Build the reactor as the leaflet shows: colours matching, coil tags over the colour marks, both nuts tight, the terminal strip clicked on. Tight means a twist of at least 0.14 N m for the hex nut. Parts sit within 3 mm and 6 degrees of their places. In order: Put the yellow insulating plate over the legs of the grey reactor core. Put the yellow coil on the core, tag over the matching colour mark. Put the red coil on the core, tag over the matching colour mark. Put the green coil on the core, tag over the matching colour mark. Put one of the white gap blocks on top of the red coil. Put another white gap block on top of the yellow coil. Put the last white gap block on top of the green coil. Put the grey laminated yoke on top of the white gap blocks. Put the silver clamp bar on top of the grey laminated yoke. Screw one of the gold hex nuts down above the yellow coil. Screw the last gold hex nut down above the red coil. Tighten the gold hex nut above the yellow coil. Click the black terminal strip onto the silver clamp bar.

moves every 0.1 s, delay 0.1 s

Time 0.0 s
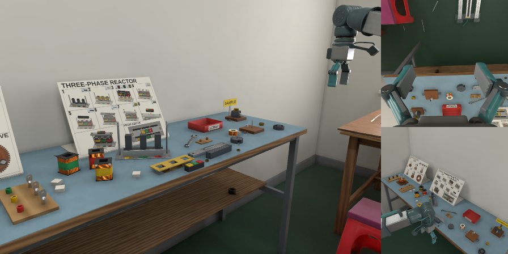C516 R631532496499600501428500431096e638481473

hold
B504500500
B515500500
B530500500
B544500500
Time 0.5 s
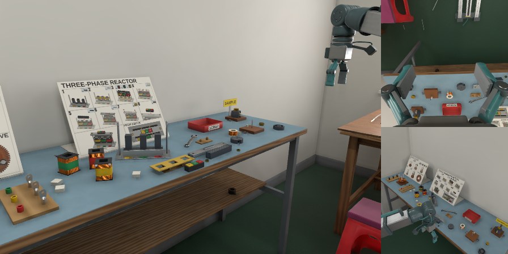C516 R627532500499600501428500431096e633481477

B553500499
B558500499
B558500500
B554500500
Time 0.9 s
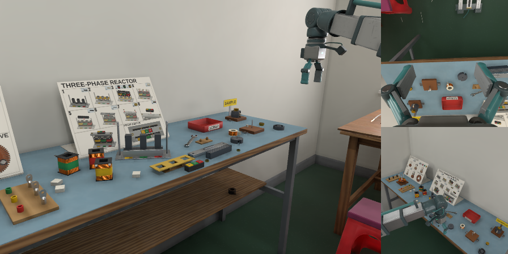C516 R610532518499600501428500431096e617481495

B546500500
B535500500
B521500500
hold
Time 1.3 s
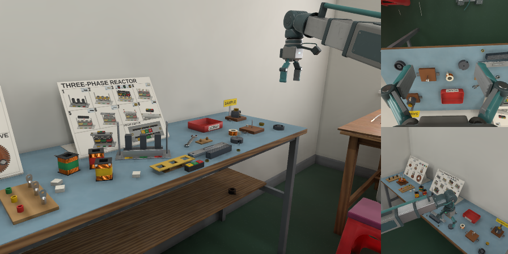C516 R599532530499600500428500431096e606481507

hold
hold
hold
hold
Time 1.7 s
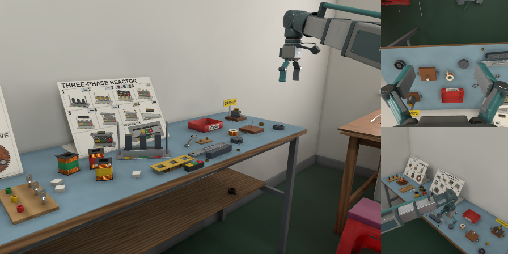C516 R599532530499600501428500431096e606481506

hold
R486502493500497500482
R471505485500494500500
R455509476500490500500
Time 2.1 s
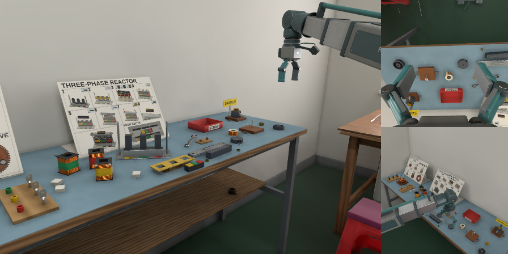C516 R596533528499600500430500429095e603482505

R447511471500487500500
R442512468500484500500
R441512467500482500500
R440513467500479500500
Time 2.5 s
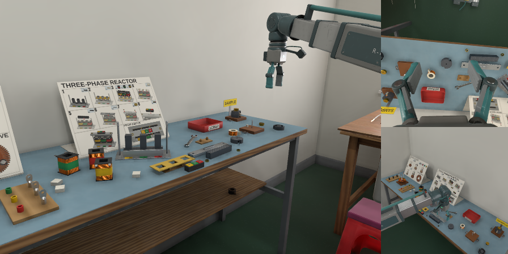C516 R578536518500600501442500418078e588485496

R439514468500478501500
R440515469500477501500
R441515470500476501500
R444516471500476500500
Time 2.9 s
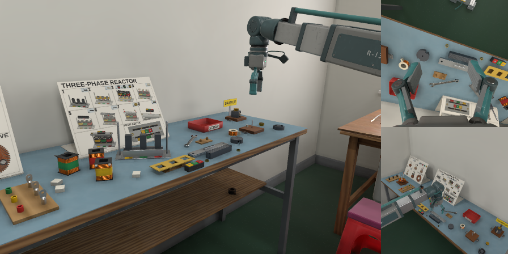C516 R558541508500600501465500406078e571489487

R445517472500476500500
R446519472499476500500
R446519473499475501500
R446519472500475501500
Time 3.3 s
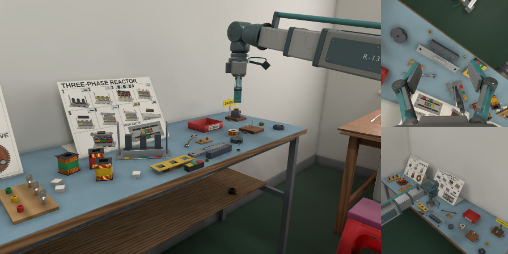C516 R540547499500600500492500400078e556494480

R447519472500476501500
R447519472500476500500
R447520474500476500500
R446523473500476500500
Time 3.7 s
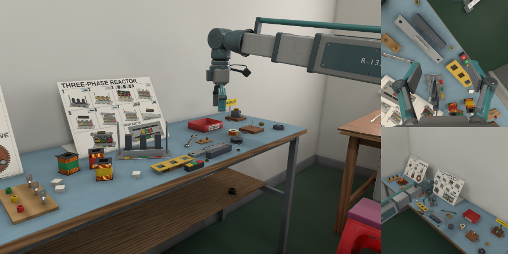C516 R523553490500600500519500402078e541499473

R446525471500476501500
R445528469500476501500
R446530469499477500500
R448535471500478500500
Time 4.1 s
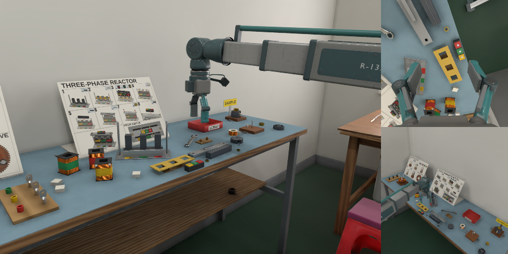C516 R505562481500600500545500411078e525506466

R452541472500480500500
R456545476500482501500
R461547479499485501500
R472545485499488501500
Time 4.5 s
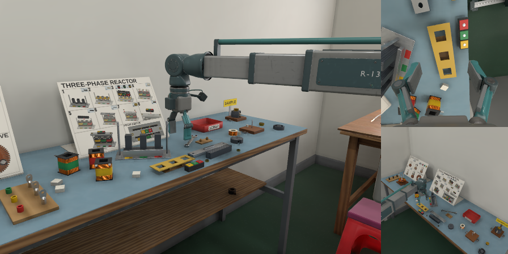C516 R490576472500600500563500422078e511518459

R482539490500491501500
R492527495500494500500
hold
hold
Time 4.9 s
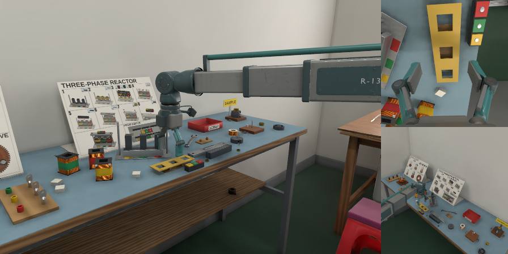C516 R485586470500600500569500428078e507527457

hold
hold
R502508499
R503515498500500501500
R503520497
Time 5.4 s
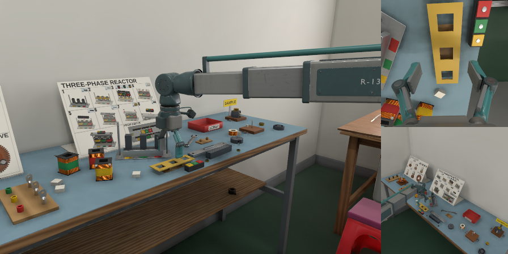C516 R486588470500600500569500428078e508529457

R502519498
R501514499
R500509499
hold
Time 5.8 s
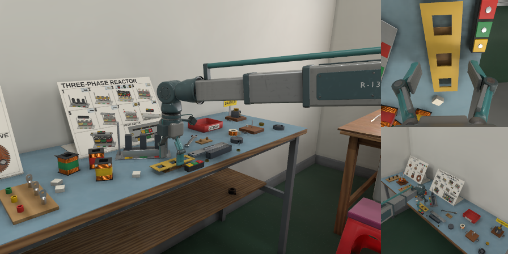C516 R486593469499600500569501428078e508534457

hold
R500501500
R500501500500500500460
hold
R500500500
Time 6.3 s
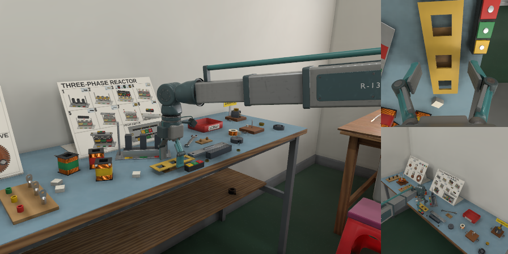C516 R486594469499600500569501428078e508534457

hold
hold
hold
hold
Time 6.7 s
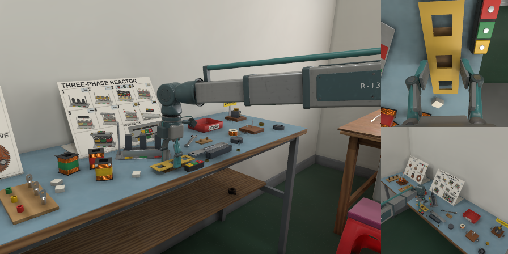C516 R486594469499600500569501428051e508534457

hold
hold
hold
R500491500
R500481500
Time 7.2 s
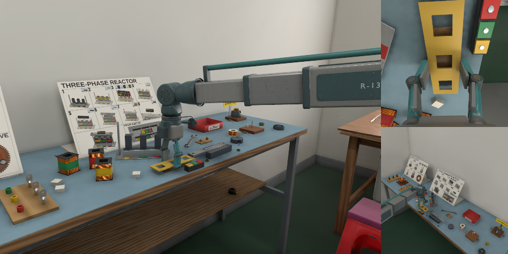C516 R486594469499600500569501428051e508534457

R499469500
R499464499
R499471499
hold
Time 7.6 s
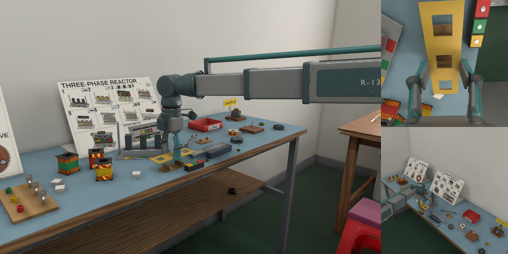C516 R486585469499600500569501428051e508525456

R500494500
hold
hold
R497484502500504500500
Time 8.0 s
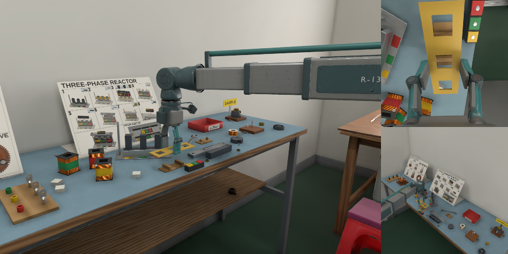C516 R486582469499600500569501428051e508524456

R493467506500508500500
R484455516500514500500
R475452526500518500500
R466458534500522500500
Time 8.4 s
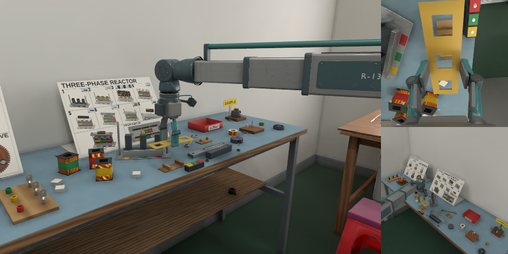C516 R483572472499600500562501421051e504513460

R460465539499524499500
R457474543500525500500
R455482546500525500500
R453493547500524500500
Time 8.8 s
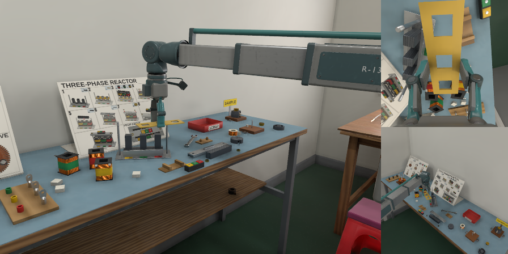C516 R470561484499600500539500408051e490505473

R454505545500521500500
R466523534500515500500
R481536520
R492541509
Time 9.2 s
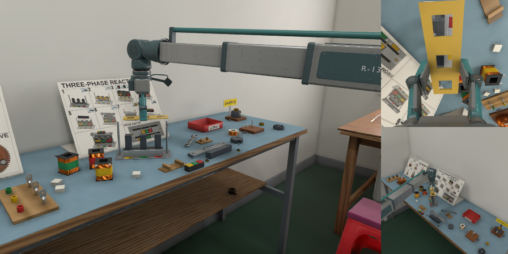C516 R457564498500600500517500402051e477509485

R498538503
R499525501500501500500
hold
R500504500
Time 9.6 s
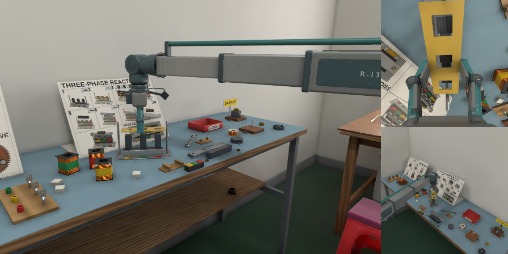C516 R456575499499600500515500401051e477518486

hold
hold
hold
R499502498
R499505497501499500500
